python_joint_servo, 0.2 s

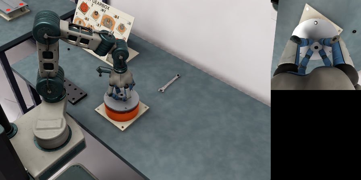R joints -46 86 1 123 0 56 -25, 404 -71 969, 0 0 -100, 97 -26 0, 32, tips 0 -25 156, 26 0 157, 0 27 157, -25 0 157. Torso joints 590. Base. Camera -242 -740 1966, 52 46 -72, 67 -74 0
arm.servo_j([-0.797, 1.494, 0.019, 2.152, -0.003, 0.973, -0.434])
arm.gripper.move(0.032)
arm.move_thumb(0.000, -0.025, 0.156)
arm.move_index(0.026, 0.000, 0.157)
arm.move_middle(0.000, 0.027, 0.157)
arm.move_ring(-0.025, 0.000, 0.157)
torso.move(0.590)
base.move(0.000, 0.000, 0.000)

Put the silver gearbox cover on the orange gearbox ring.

arm.servo_j([-0.797, 1.493, 0.026, 2.159, -0.003, 0.959, -0.443])
arm.gripper.move(0.018)
arm.move_thumb(0.000, -0.008, 0.148)
arm.move_index(-0.004, -0.003, 0.141)
arm.move_middle(0.001, -0.002, 0.142)
arm.move_ring(0.004, -0.003, 0.141)
